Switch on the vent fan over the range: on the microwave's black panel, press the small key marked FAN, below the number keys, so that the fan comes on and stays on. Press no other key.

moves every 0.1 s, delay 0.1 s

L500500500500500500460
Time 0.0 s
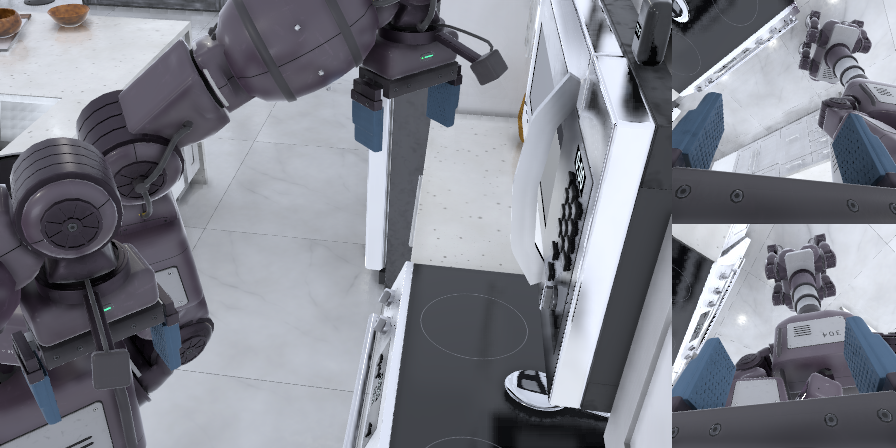C534 R452616363500600500418500443094e378607338 L520594437501600500418501442094e446592424

L500501500499500500460
L501503501497500499460
L503505501495500498460
L504506501493500498460
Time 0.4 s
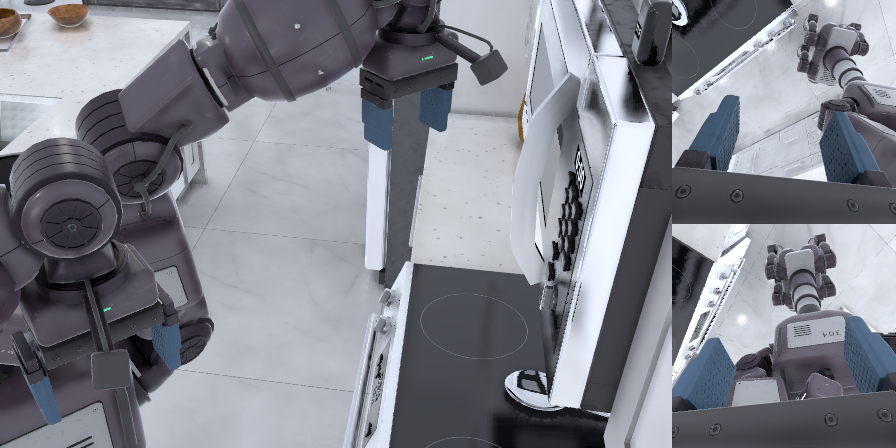C534 R452616362500600500418500443094e378607338 L520595437502600498418500442063e446591424

L505508501492499498460
L507509501490499497460
L508511501488498496500
L508511502487497496500e500500501
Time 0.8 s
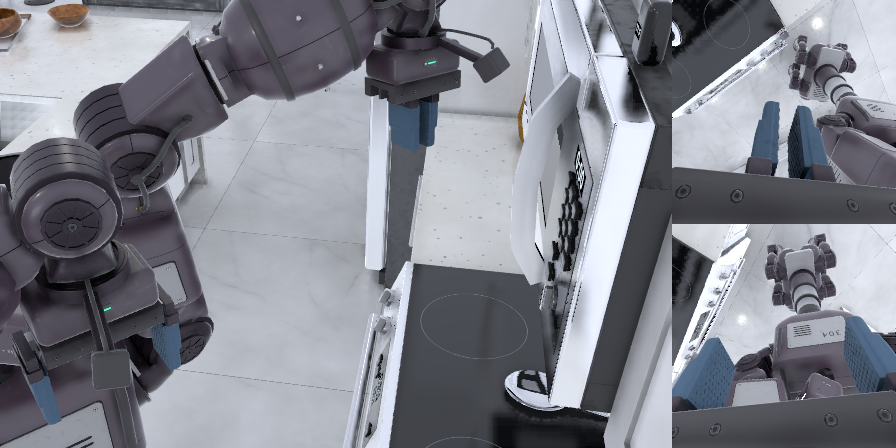C534 R452616362500600500418500442094e378607338 L523599437506599485419496442005e445591426

L508511502487497497500e501500499
L509511501487497497500e500499502
L508511502487496497500e500499502
L507510503487495497500e502502497
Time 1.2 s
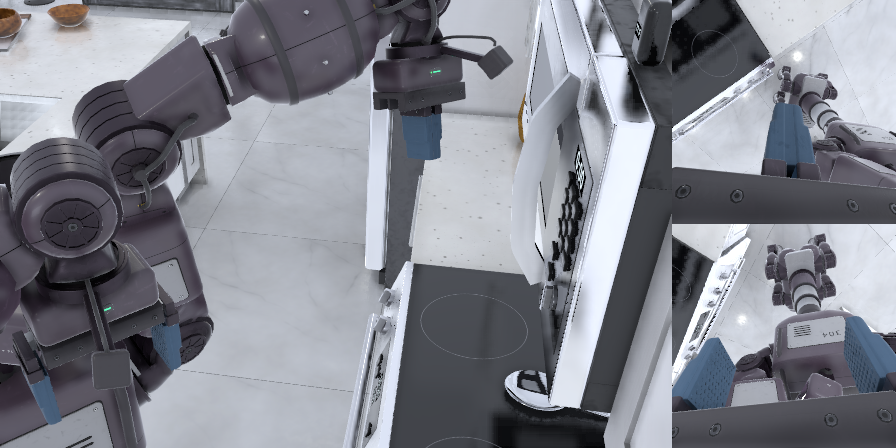C534 R452616362500600500418500442094e378607338 L526603438511594467421488440000e444590427

L507510502487494497500e503502496
L509511501488494497500
L510511502488494497500e503500500
L509510503487493498500e507502496
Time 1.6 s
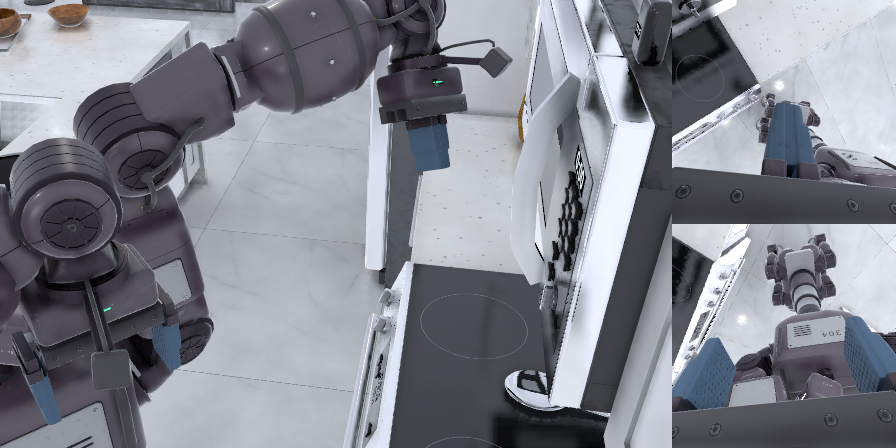C534 R452616362500600500418500443094e378607338 L529608439519585451426480436000e445591426

L509510503487493498500e507502495
L508511502487492498500
L508511501487492499500e503501498
L507510502487491499500e507503492
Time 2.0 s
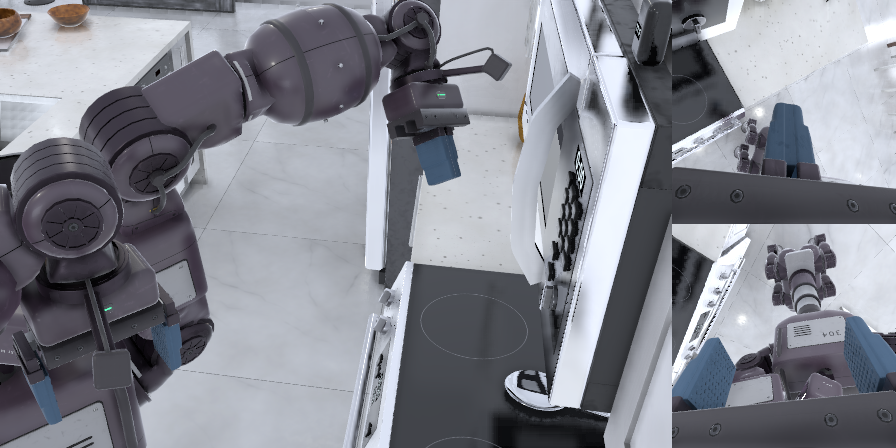C534 R452616363500600500418500443094e378607338 L533613440528572437433467433000e448591425

L507509502487491499500e508504491
L508509502487490499500
L509508503487490500500
L508507503487490500500e504501497
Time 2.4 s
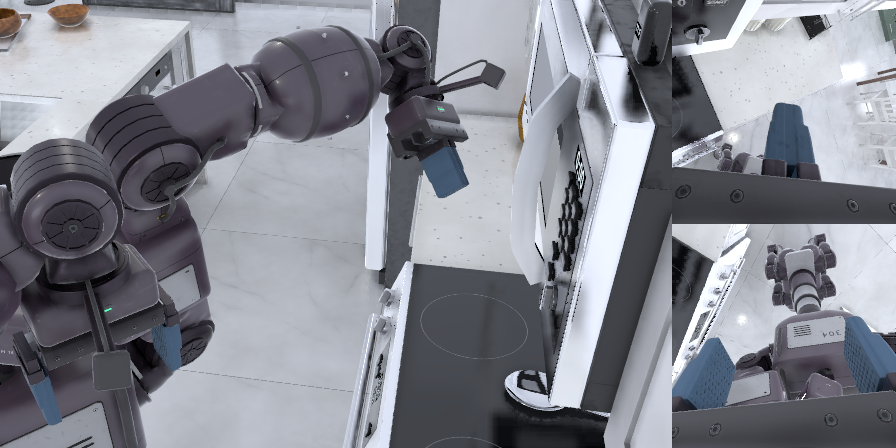C534 R452616362500600500418500443094e378607338 L536616440537561430441457432000e450592422

L508508503487489500500e509505489
L508509502487489500500e509506487
L509510502487489501500
L508511504487488501500
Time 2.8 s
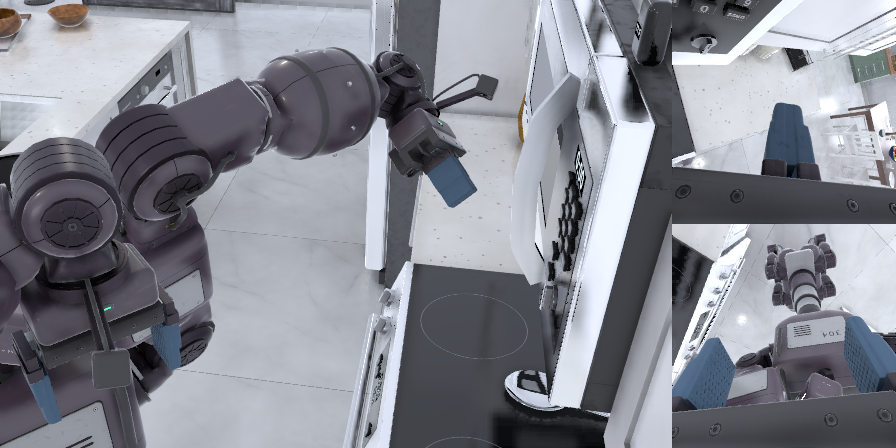C534 R452616362500600500418500442094e378607338 L540619442548547426452443433000e453594419

L508511506487488501500
L508511505487488501500e506504493
L510511504488487502500e512508486
L511511503488487503500e513509484
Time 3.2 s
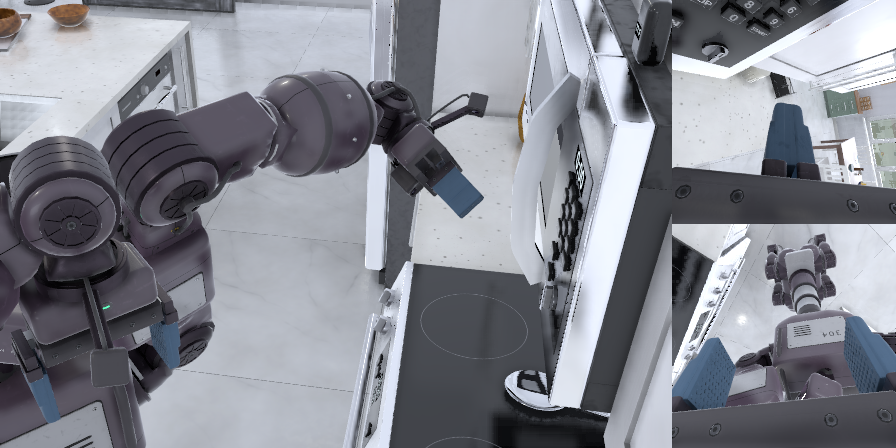C534 R451616363500600500418500442094e378607338 L543624444560534428465430438000e455595418

L510510504488487503500
L509509505487487502500
L508509506487486502500
L509510506488486503500
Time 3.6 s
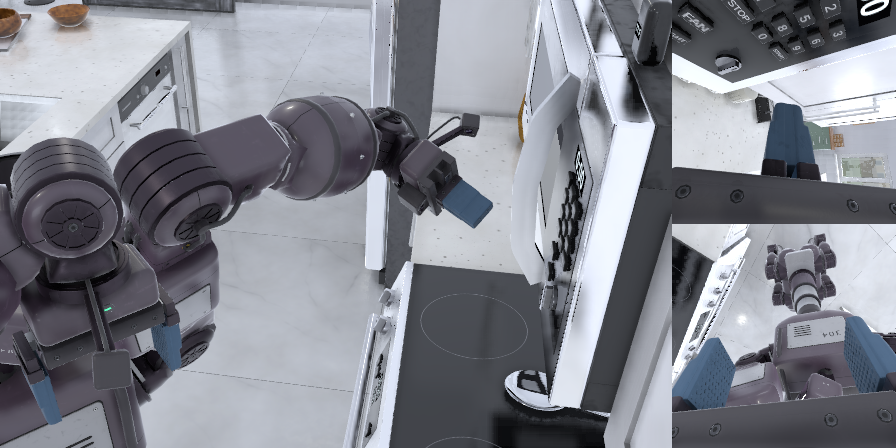C534 R452616363500600500418500443094e378607337 L548628446572524435479418446000e458598413

L510512505488486504500
L509511505488486504500
L508510505488486504500
L507510505488486504500
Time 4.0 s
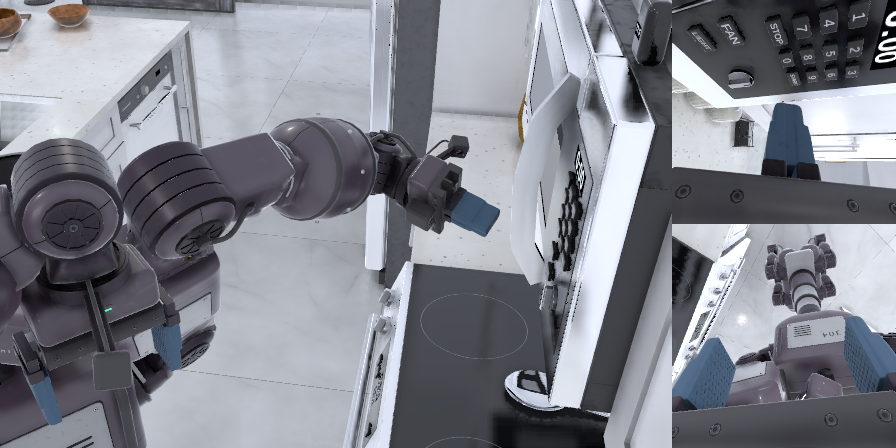C534 R452616362500600500418500443094e378607337 L552632448583518447494409459000e459599410

L508511505488485504500
L508512505488485505500
L508512506488485505500e496503494
L507511507488485505500e494502496
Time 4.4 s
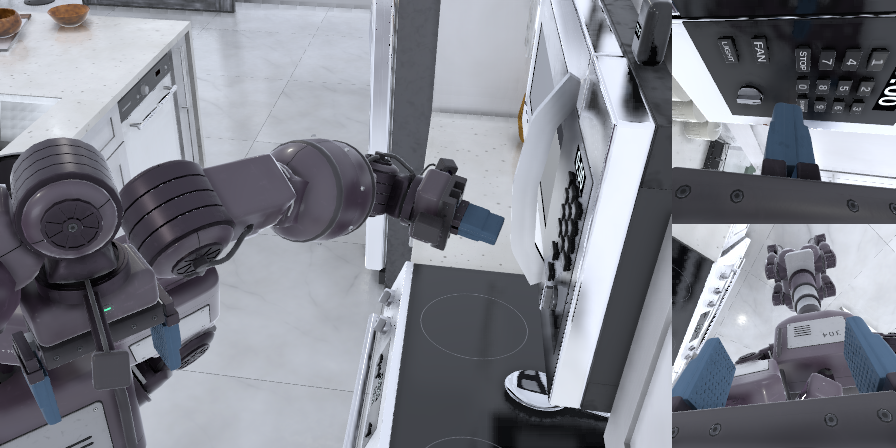C534 R452616362500600500418500442094e378607337 L555637450592516463507403476000e460602405

L506510507489486504500e497503494
L505510505491488504500e500505491
L505508503493491503500
L504506503495493502500
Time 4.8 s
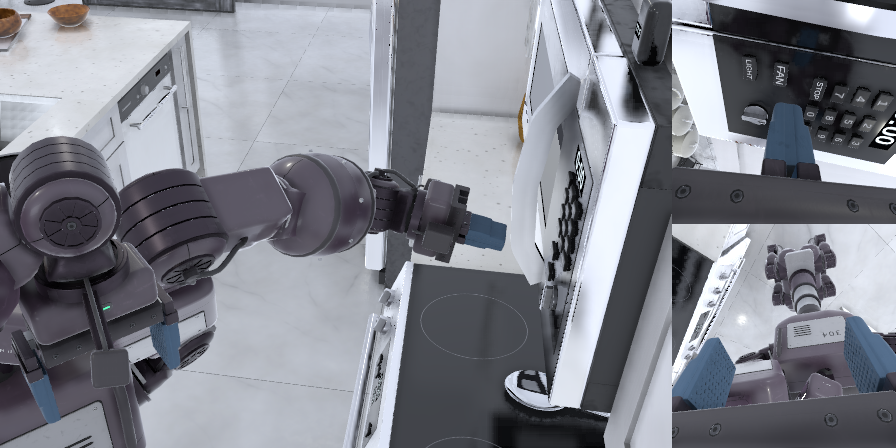C534 R452616363500600500418500442094e378607338 L557642453596517479516402492000e458603403

L502503502497496502500
hold
hold
hold
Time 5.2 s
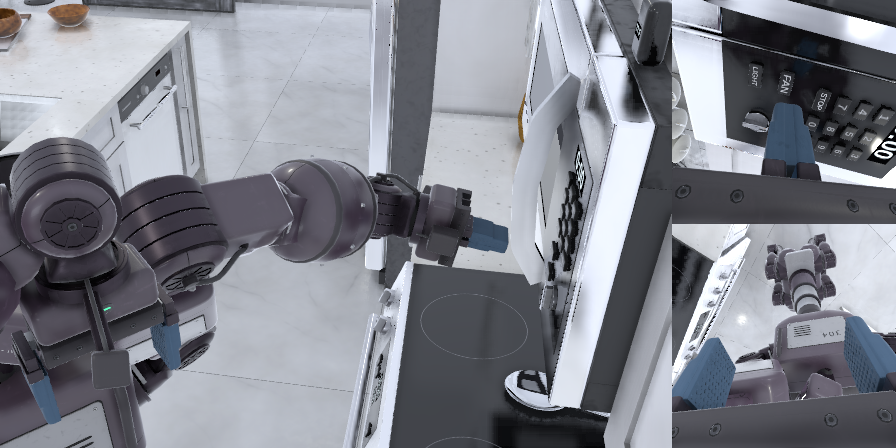C534 R452616363500600500418500443094e378607337 L558643454597519483518402497000e459604402

hold
L502501500
L504501499
L509503499
L513504498
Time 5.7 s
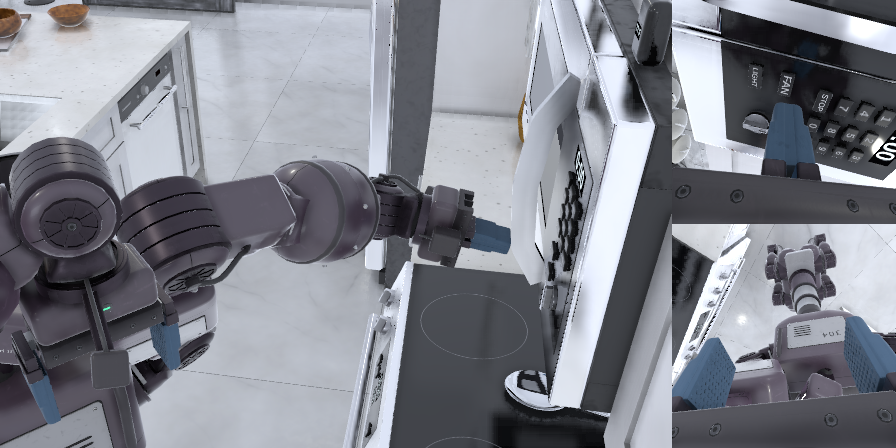C534 R451616363500600500418500442094e378607337 L559643453597518482518402497000e459604402

L515504498
L516503498
L515503498
L514503498
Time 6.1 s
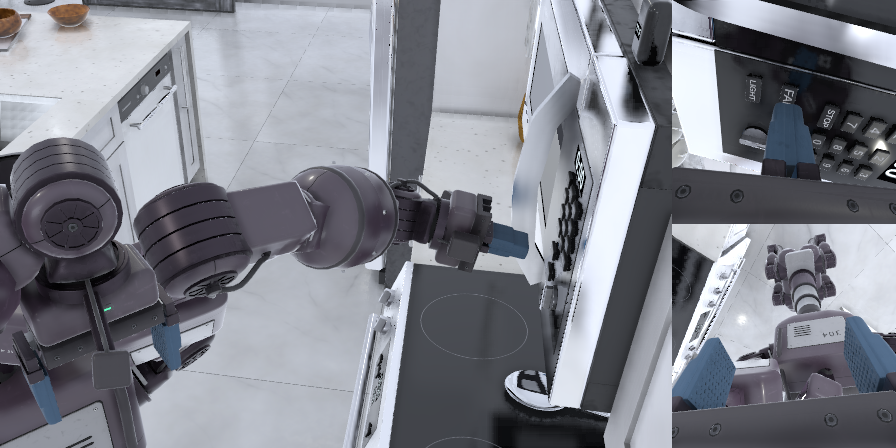C534 R452616363500600500418500442094e378607337 L566645453597519482518402497000e464606401

L511502498
L507501498
hold
L500501500
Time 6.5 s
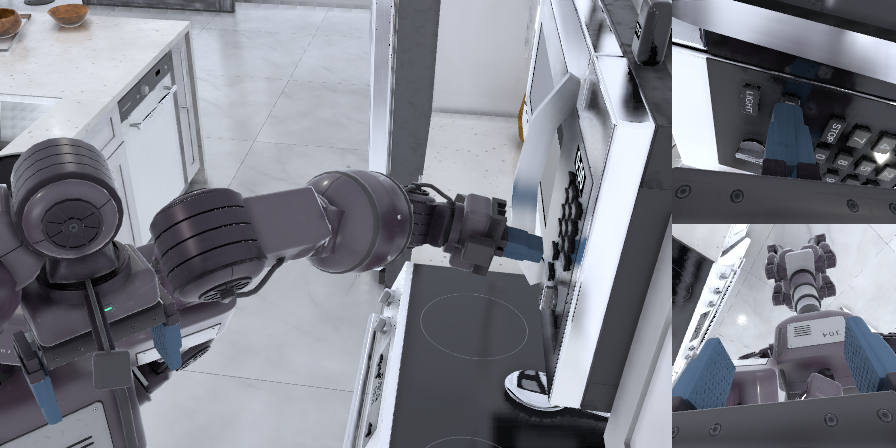C534 R452616363500600500418500442094e378607337 L570645452597519482518402497000e468607401

hold
hold
hold
L501500500
L502500499
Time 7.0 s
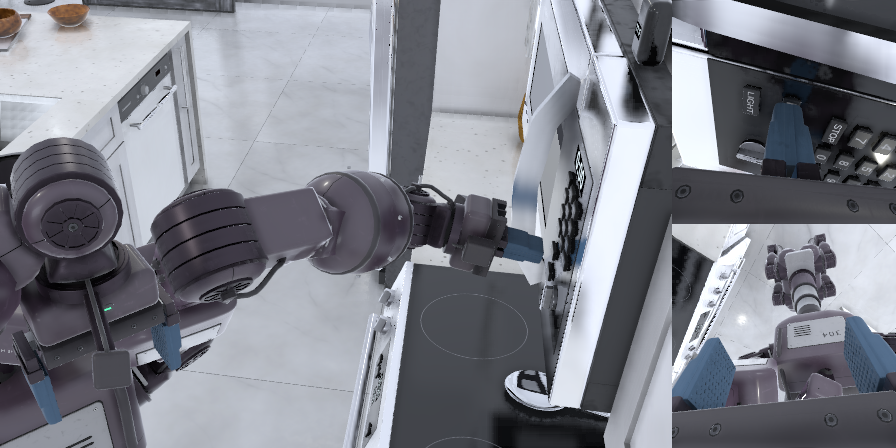C534 R452616363500600500418500443094e378607337 L570646452597519482518402497000e468608401

L503500499e500498503
L504500499e498495507
L503499500e497493509
L503499500e497493509
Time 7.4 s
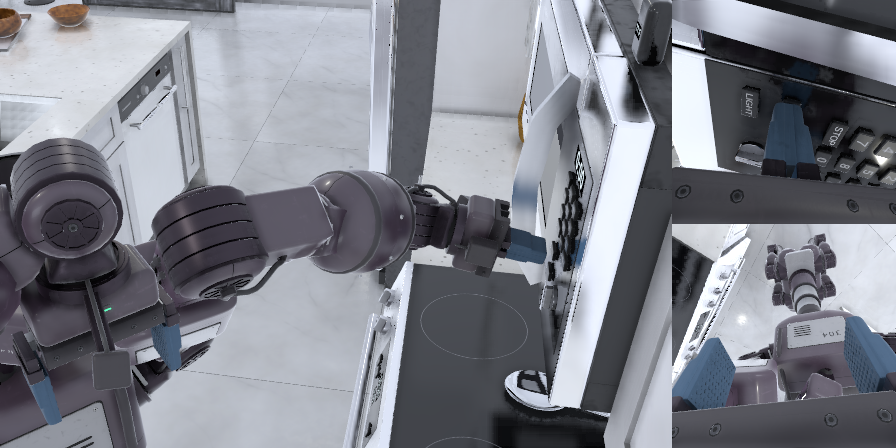C534 R452616362500600500418500443094e378607338 L571646451597519483518402497000e468607403

L503500500e499495506
Le501499502
L502500499
L502500499
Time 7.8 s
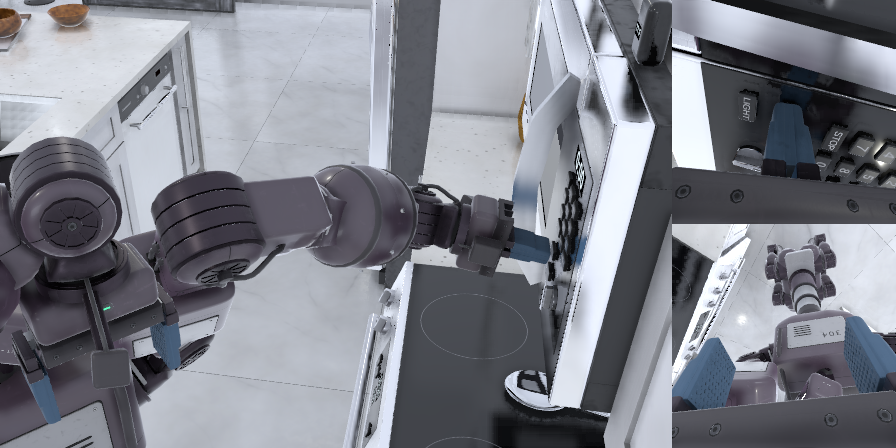C534 R452616363500600500418500442094e378607338 L572646451597519482518402497000e468605405

L502500500
hold
L502500500
L503500500
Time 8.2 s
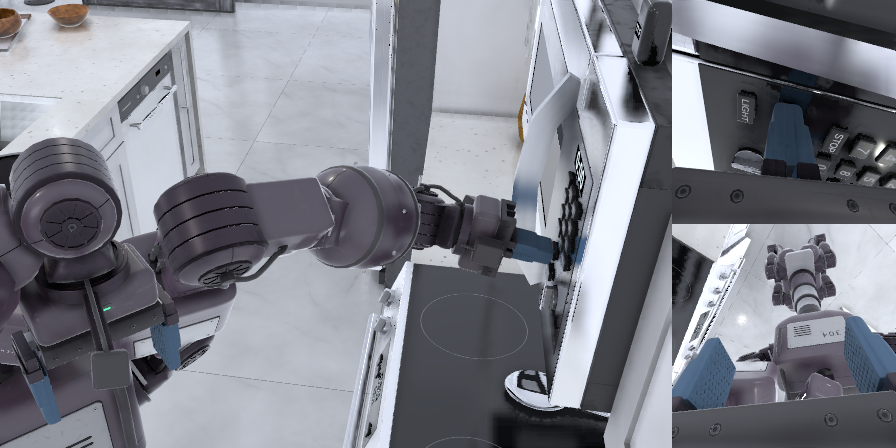C534 R451616363500600500418500442094e378607338 L573645451597519482518402497000e469605405

L503500500
L503500500
L503500500
L503500499
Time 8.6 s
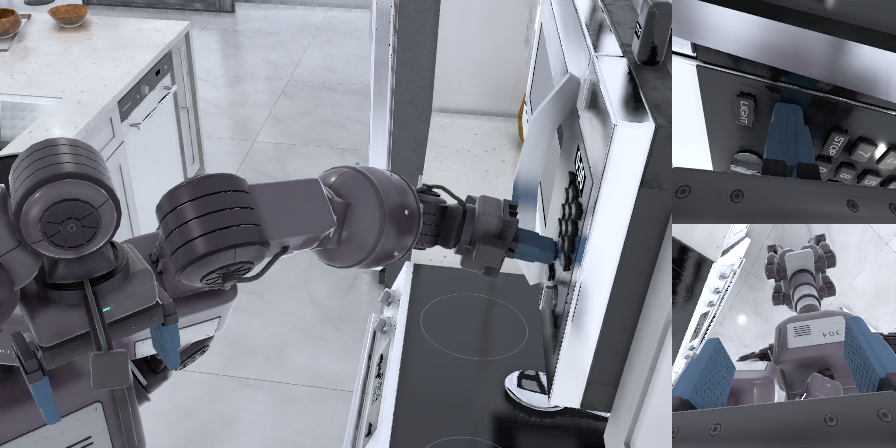C534 R451616363500600500418500443094e378607338 L574645451597519482518402497000e469605405

L504500499
hold
L501500500
hold
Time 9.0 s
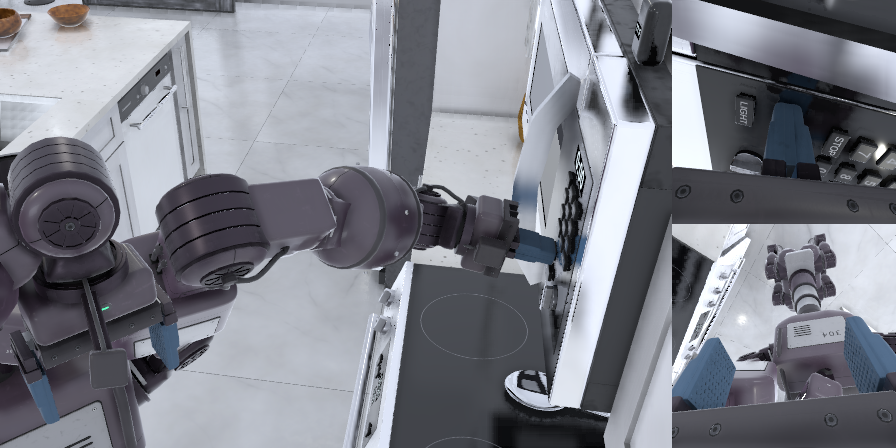C534 R451616363500600500418500442094e378607338 L574645451597519483518402497000e469606405

hold
hold
hold
hold
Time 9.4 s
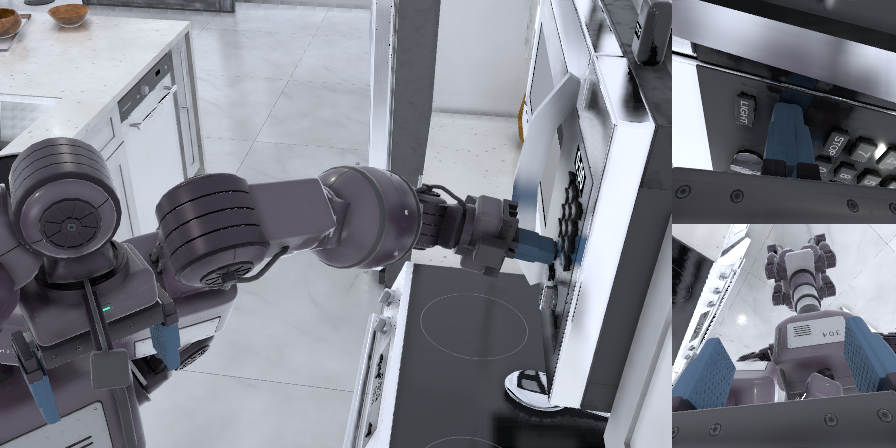C534 R451616363500600500418500443094e378607338 L574645451597519483518402497000e469605405

L490499502
L479499504
L475499504
L480499503
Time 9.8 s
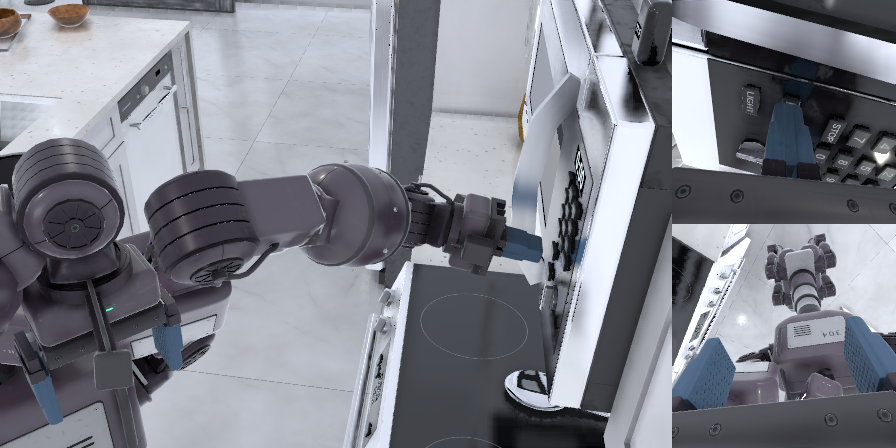C534 R452616363500600500418500442094e378607338 L568645452597518482518402497000e466604405

L490500502
hold
hold
hold
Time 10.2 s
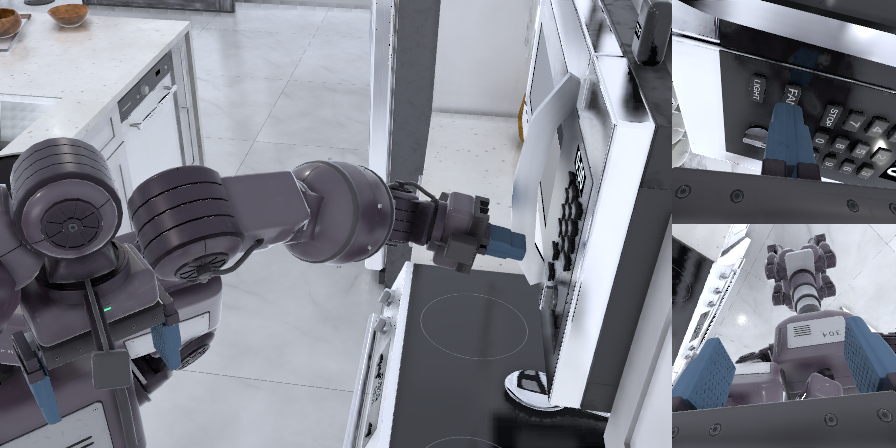C534 R452616363500600500418500442094e378607338 L564645453597519482518402497000e462603405

hold
hold
hold
hold
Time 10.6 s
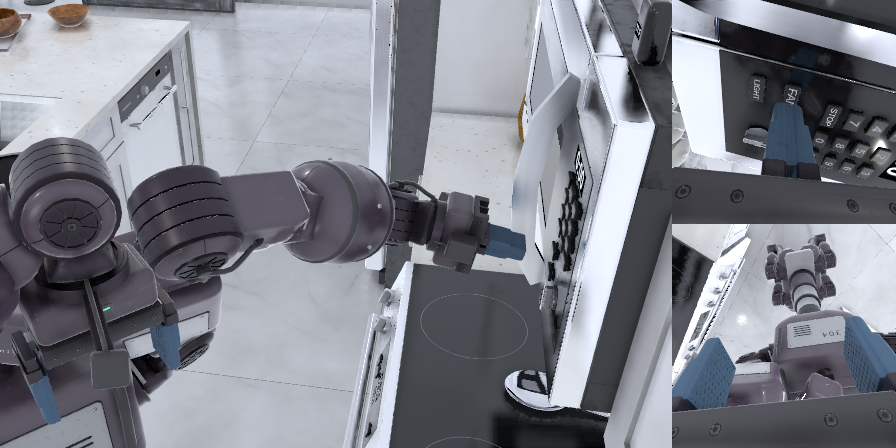C534 R452616363500600500418500442094e378607338 L564645453597519482518402497000e462603405

hold
hold
hold
hold
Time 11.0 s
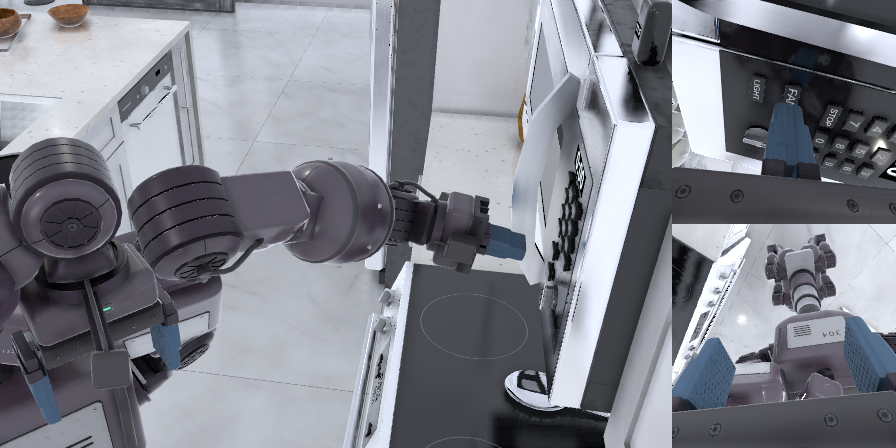C534 R451616363500600500418500442094e378607338 L564645453597518482518402497000e462603405

hold
hold
hold
hold
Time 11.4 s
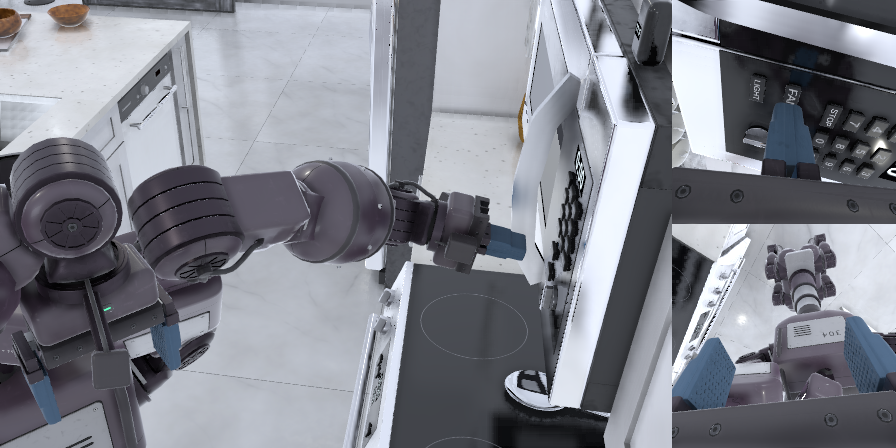C534 R452616363500600500418500442094e378607338 L564645453597519482518402497000e462603405

hold
hold
hold
hold
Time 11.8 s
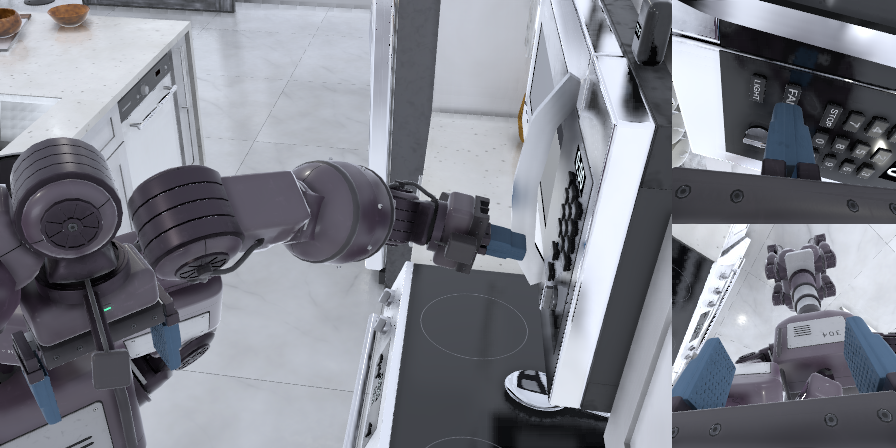C534 R452616363500600500418500442094e378607338 L564645453597519482518402497000e462603405

hold
hold
hold
hold
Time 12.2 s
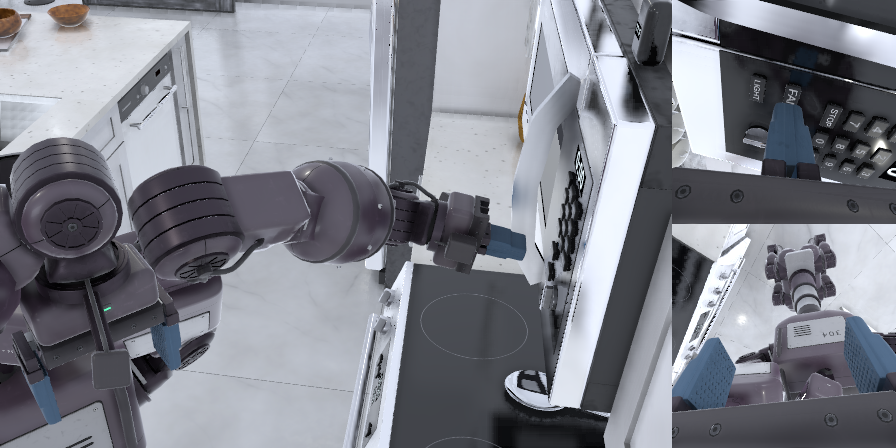C534 R452616363500600500418500442094e378607338 L564645453597519482518402497000e462603405

hold
hold
hold
hold
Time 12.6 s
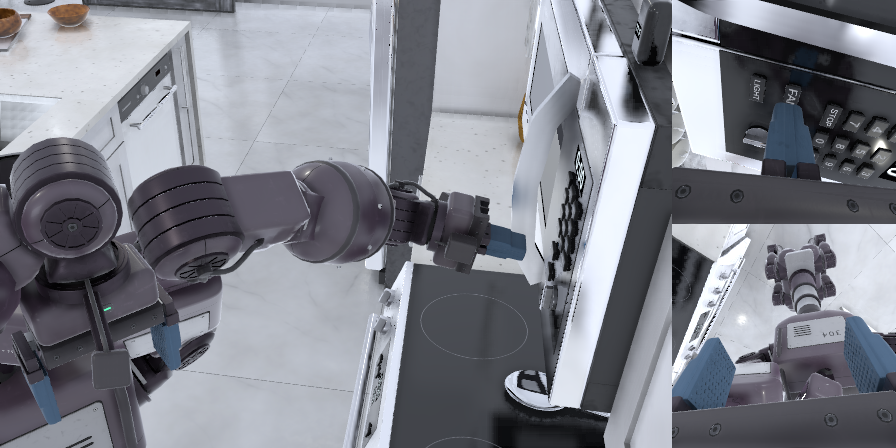C534 R452616363500600500418500442094e378607338 L564645453597519482518402497000e462603405

hold
hold
hold
hold
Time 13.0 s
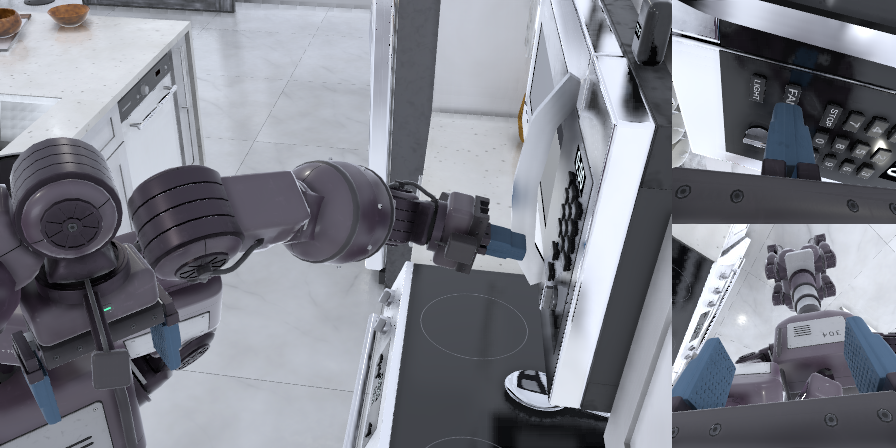C534 R452616363500600500418500442094e378607338 L564645453597519482518402497000e462603405

hold
hold
hold
hold
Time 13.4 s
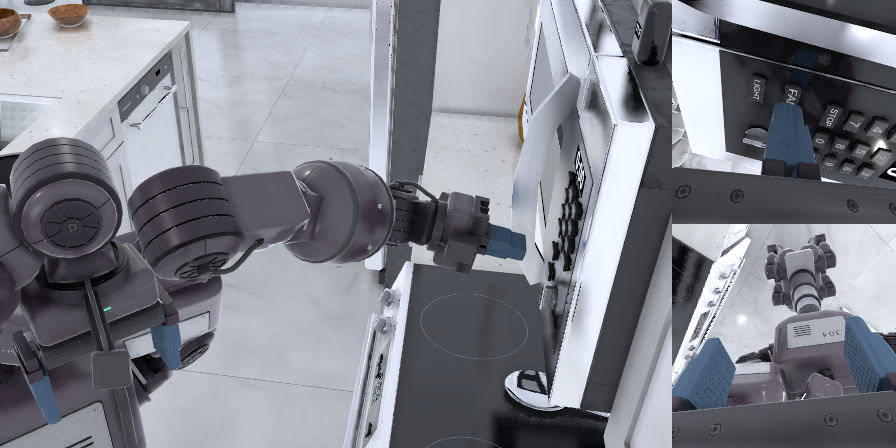C534 R452616363500600500418500442094e378607338 L564645453597519482518402497000e462603405

hold
hold
hold
hold
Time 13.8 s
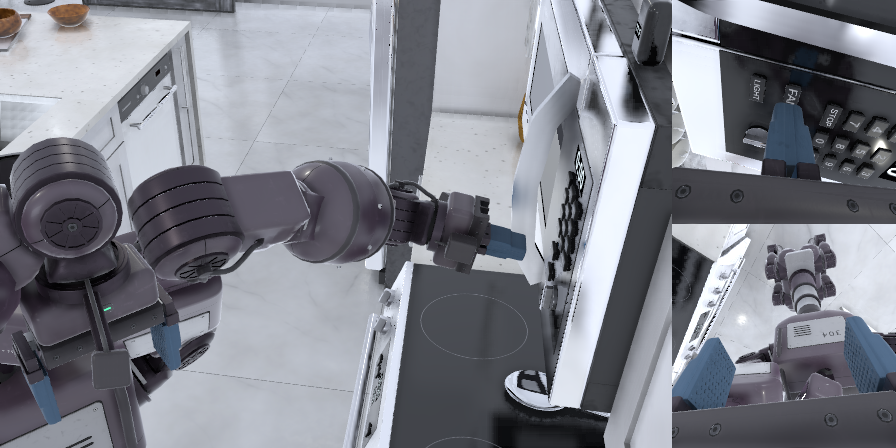C534 R452616363500600500418500442094e378607338 L564645453597519482518402497000e462603405

hold
hold
hold
hold
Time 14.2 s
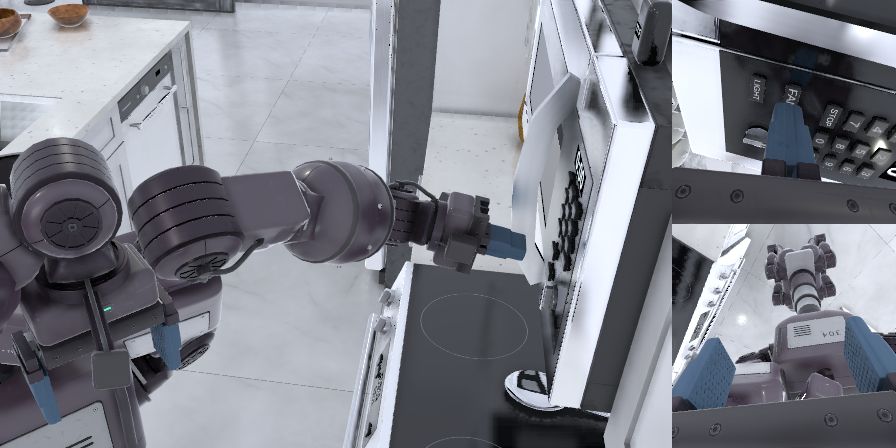C534 R452616363500600500418500442094e378607338 L564645453597519482518402497000e462603405

hold
hold
hold
hold
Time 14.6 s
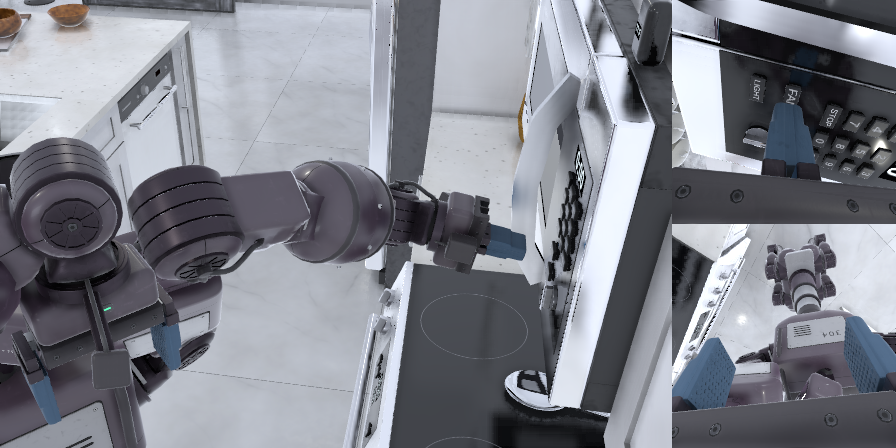C534 R452616363500600500418500442094e378607338 L564645453597519482518402497000e462603405

hold
hold
hold
hold
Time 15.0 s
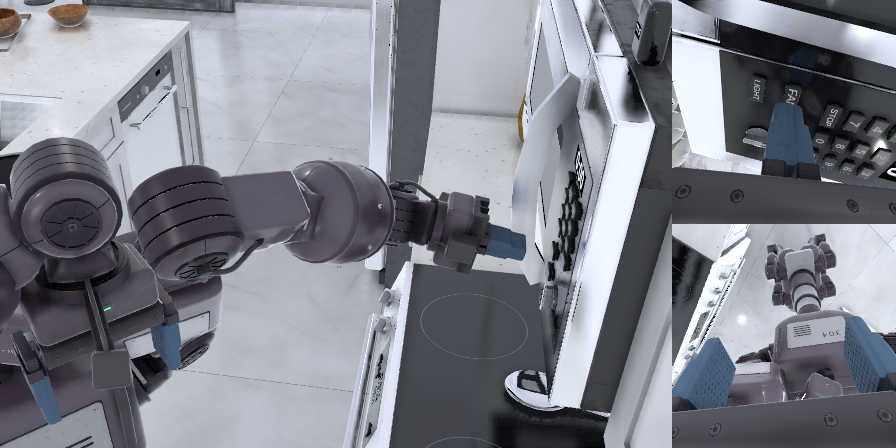C534 R452616363500600500418500442094e378607338 L564645453597519482518402497000e462603405

hold
hold
hold
hold
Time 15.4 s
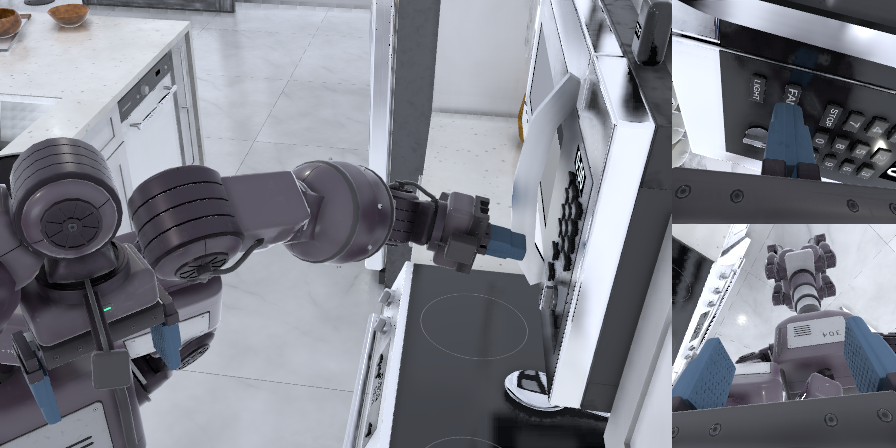C534 R452616363500600500418500442094e378607338 L564645453597519482518402497000e462603405

hold
hold
hold
hold
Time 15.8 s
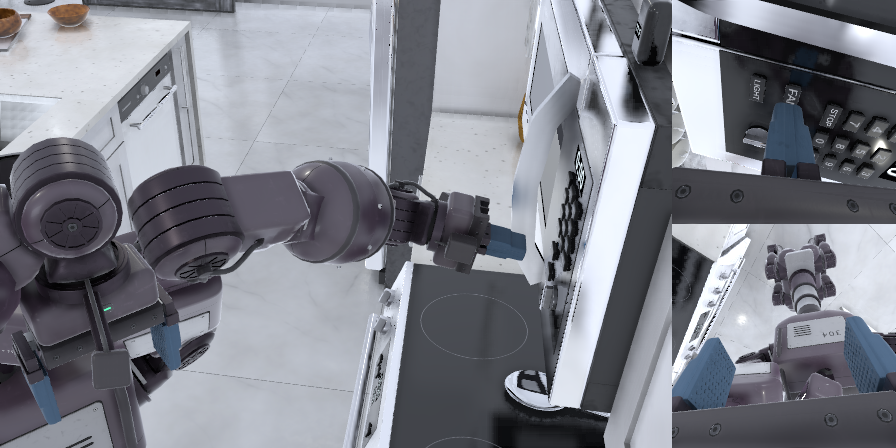C534 R452616363500600500418500442094e378607338 L564645453597519482518402497000e462603405

hold
hold
hold
hold
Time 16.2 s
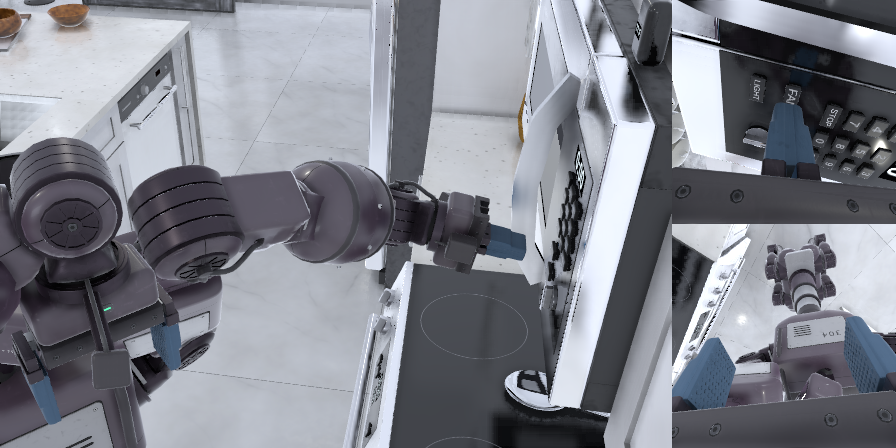C534 R452616363500600500418500442094e378607338 L564645453597519482518402497000e462603405

hold
hold
hold
hold
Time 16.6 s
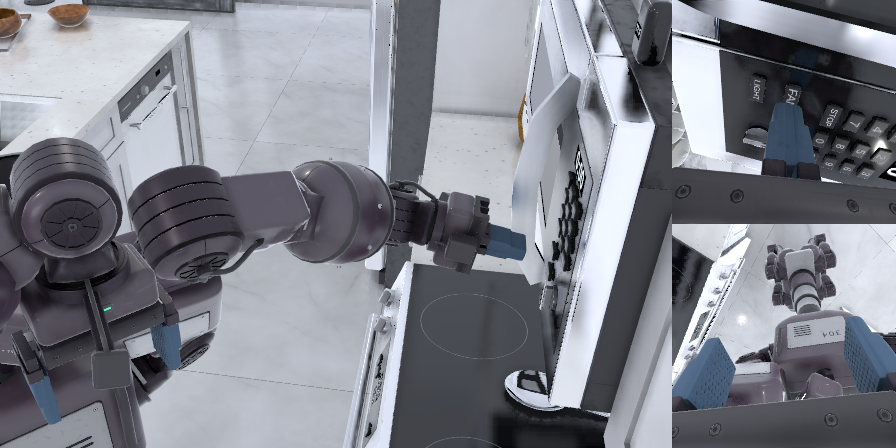C534 R452616363500600500418500442094e378607338 L564645453597519482518402497000e462603405

hold
hold
hold
hold
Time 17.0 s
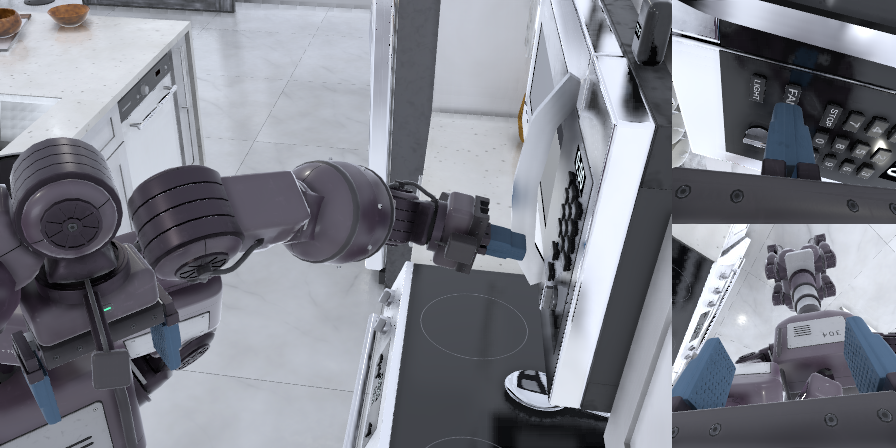C534 R452616363500600500418500442094e378607338 L564645453597519482518402497000e462603405

hold
hold
hold
hold
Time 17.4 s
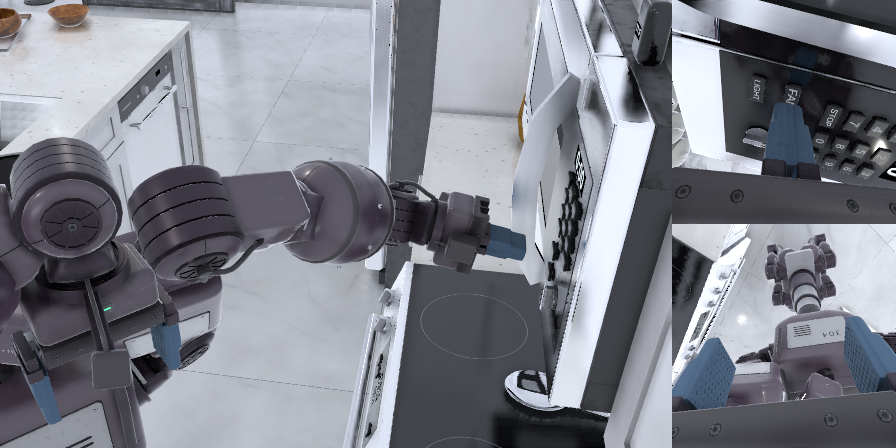C534 R452616363500600500418500442094e378607338 L564645453597519482518402497000e462603405

hold
hold
hold
hold
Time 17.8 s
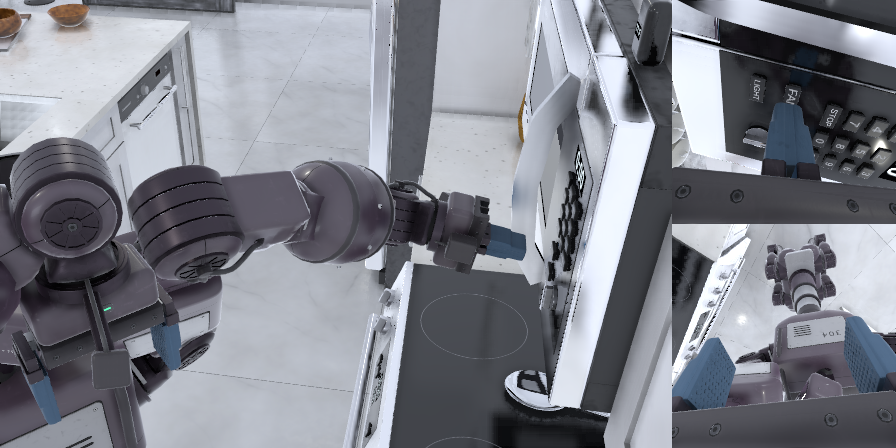C534 R452616363500600500418500442094e378607338 L564645453597519482518402497000e462603405

hold
hold
hold
hold
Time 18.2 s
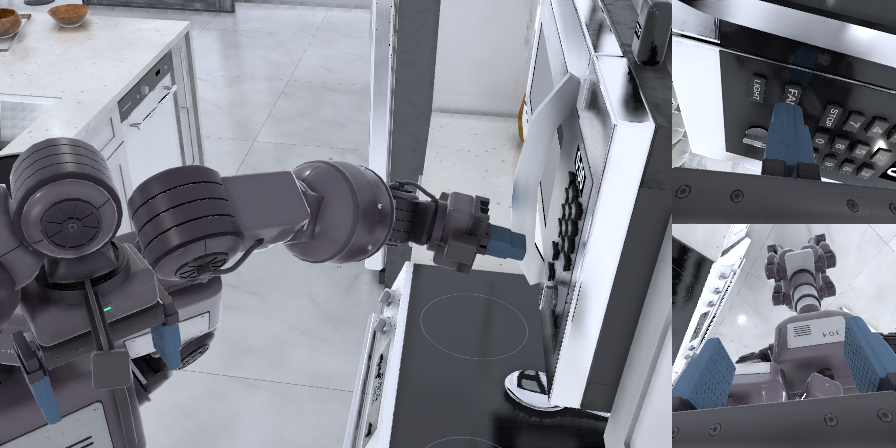C534 R452616363500600500418500442094e378607338 L564645453597519482518402497000e462603405

hold
hold
hold
hold
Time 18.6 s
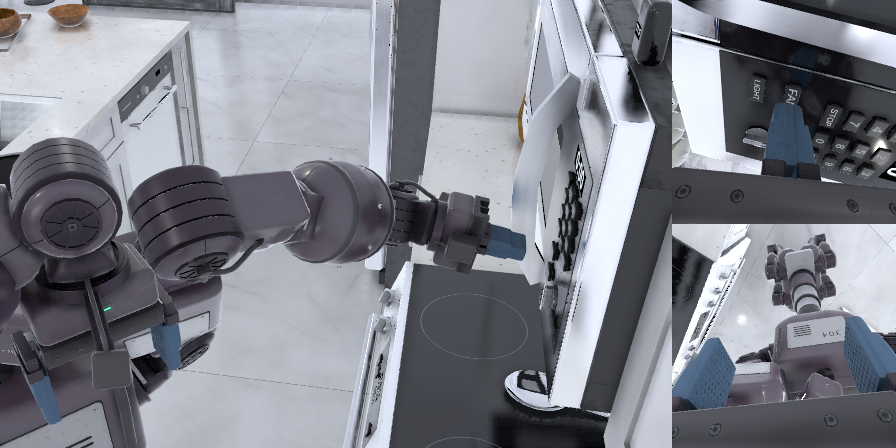C534 R452616363500600500418500442094e378607338 L564645453597519482518402497000e462603405

hold
hold
hold
hold
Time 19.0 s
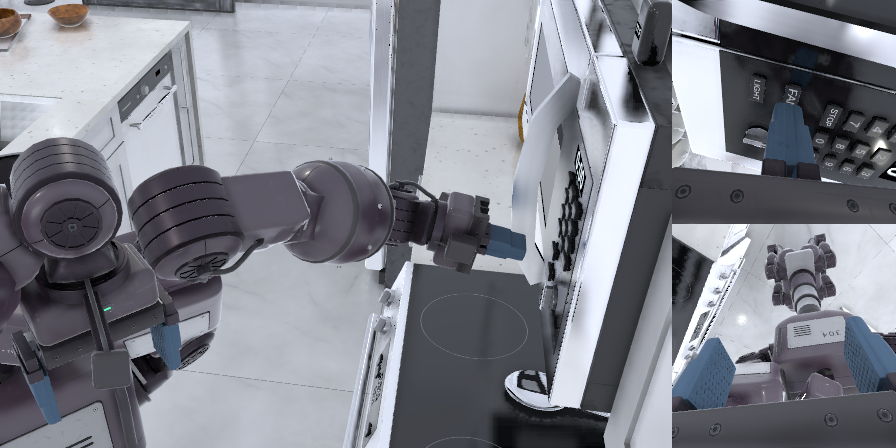C534 R452616363500600500418500442094e378607338 L564645453597519482518402497000e462603405

hold
hold
hold
hold
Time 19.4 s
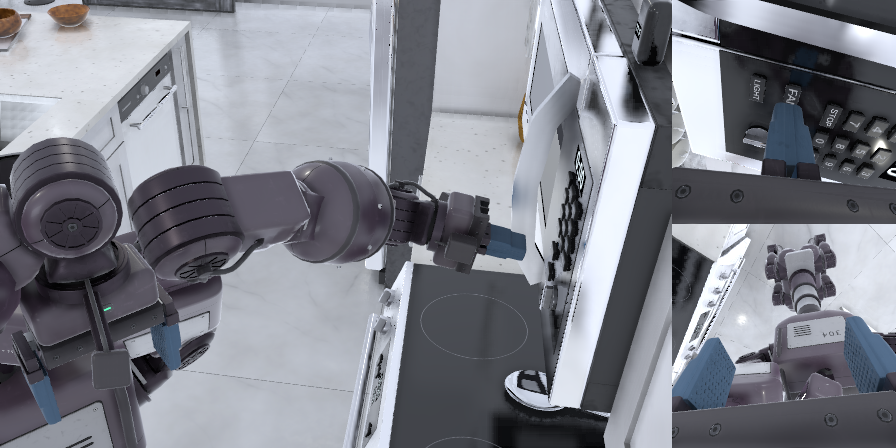C534 R452616363500600500418500442094e378607338 L564645453597519482518402497000e462603405

hold
hold
hold
hold
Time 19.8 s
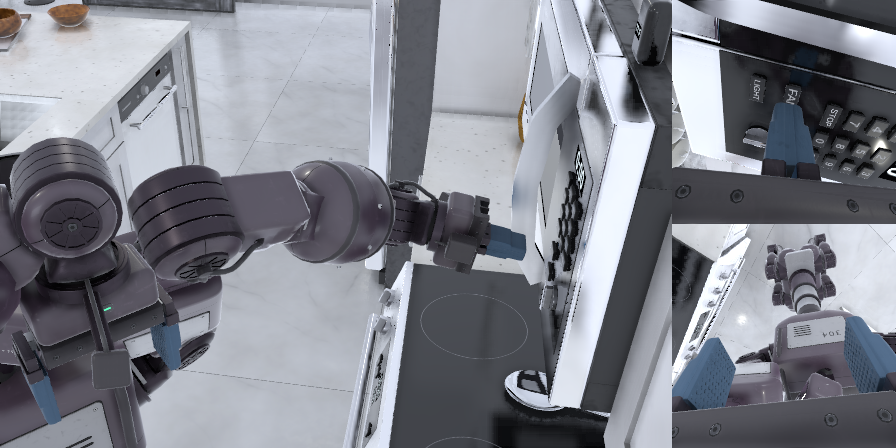C534 R452616363500600500418500442094e378607338 L564645453597519482518402497000e462603405

hold
hold
hold
hold
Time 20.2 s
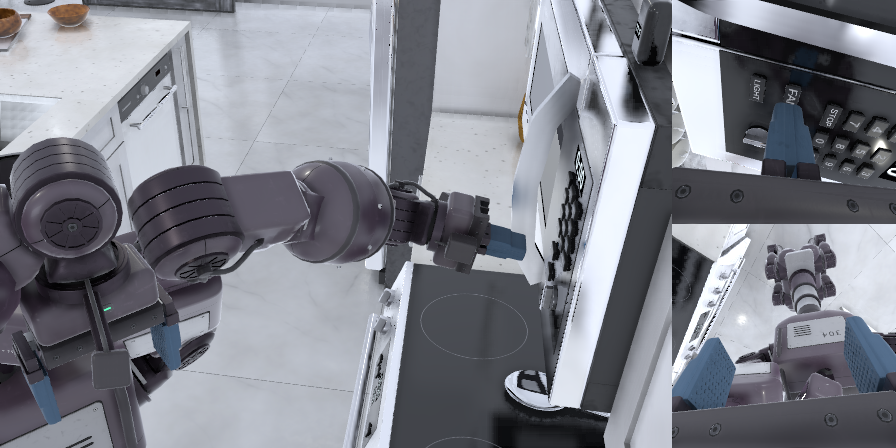C534 R452616363500600500418500442094e378607338 L564645453597519482518402497000e462603405

hold
hold
hold
hold
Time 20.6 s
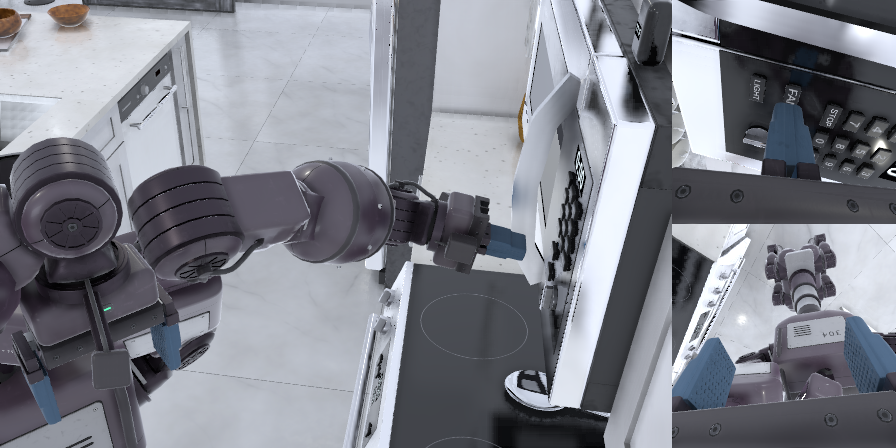C534 R452616363500600500418500442094e378607338 L564645453597519482518402497000e462603405

hold
hold
hold
hold
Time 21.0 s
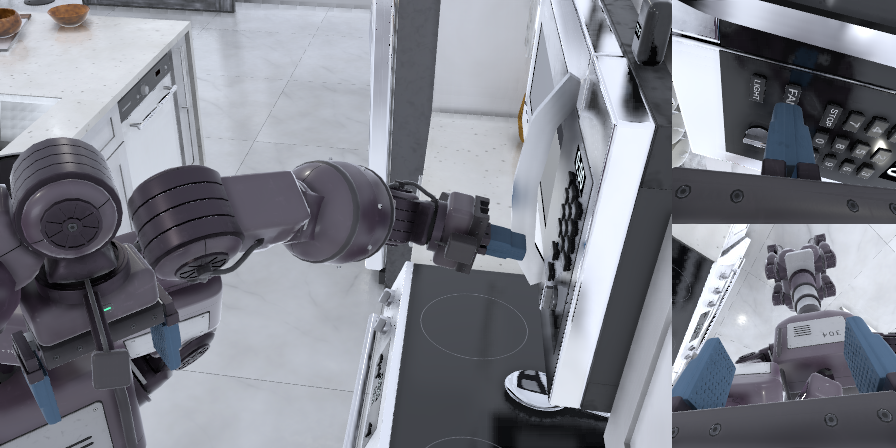C534 R452616363500600500418500442094e378607338 L564645453597519482518402497000e462603405

hold
hold
hold
hold
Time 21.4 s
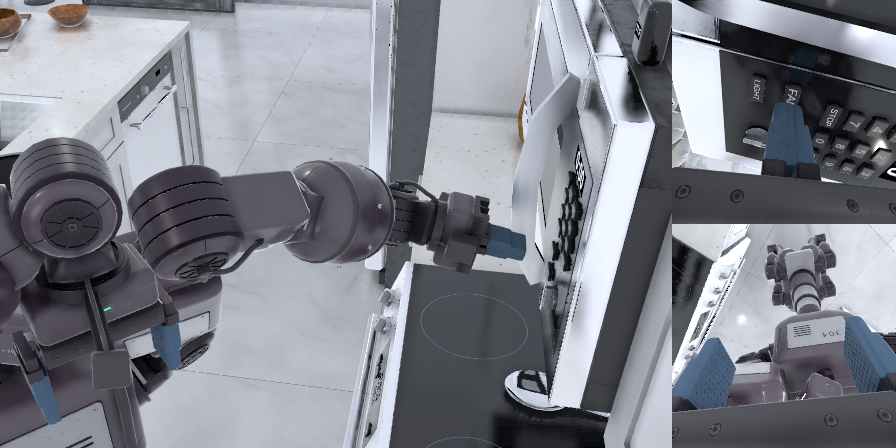C534 R452616363500600500418500442094e378607338 L564645453597519482518402497000e462603405

hold
hold
hold
hold
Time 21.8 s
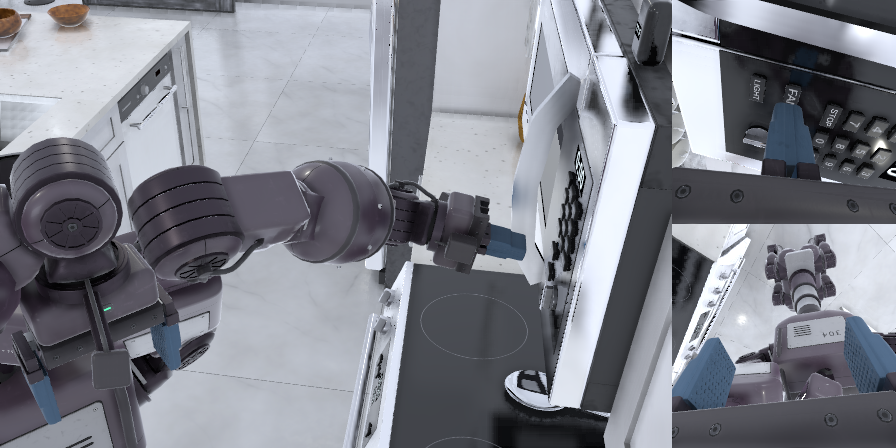C534 R452616363500600500418500442094e378607338 L564645453597519482518402497000e462603405

hold
hold
hold
L497500501500499500540
